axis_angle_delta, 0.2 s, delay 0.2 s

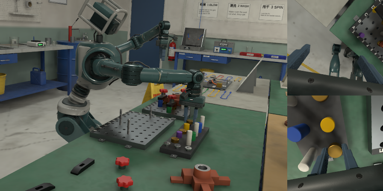R 486 -410 47, 0 0 -100, -88 48 0, 31. L 425 225 263, 0 0 -100, 0 -100 0, 110. Base. Camera 139 -1678 467, 9 97 -24, 99 -8 7

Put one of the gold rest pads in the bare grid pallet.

right position: -0.1 -0.1 3.2; rotation: 0.28 -0.90 -0.35 0.1; gripper: 0.0
left position: 0.0 0.0 0.0
base: 0.0 0.0 0.0
